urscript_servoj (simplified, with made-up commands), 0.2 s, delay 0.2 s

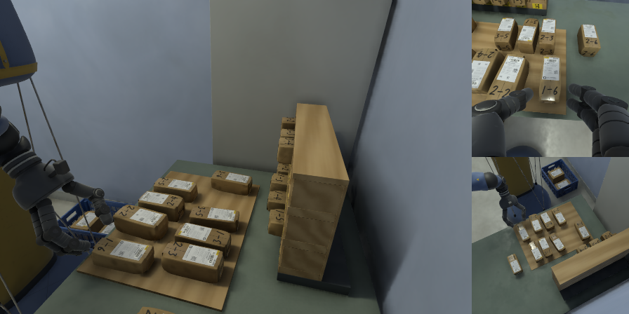R joints 79 51 -123 132 -40 -68 -121, 592 -236 89, 62 -2 -79, -3 -100 0, 63, tips 0 -43 177, 15 43 178, -15 42 178. Torso joints 852. Base. Camera 972 -593 503, -15 87 -47, 98 18 2
servoj([1.3780, 0.8928, -2.1419, 2.3078, -0.6903, -1.1903, -2.1146])
rq_move(149)
set_thumb([0.000, -0.043, 0.177])
set_index([0.015, 0.043, 0.178])
set_middle([-0.015, 0.042, 0.178])
set_torso([0.852])
set_base([0.000, 0.000, 0.0000])

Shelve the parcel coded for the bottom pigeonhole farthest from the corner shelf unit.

servoj([1.3641, 0.8918, -2.1671, 2.2759, -0.5729, -1.1863, -2.2164])
rq_move(150)
set_thumb([0.000, -0.044, 0.177])
set_index([0.015, 0.042, 0.178])
set_middle([-0.015, 0.041, 0.178])
set_base([0.000, 0.000, 0.0003])
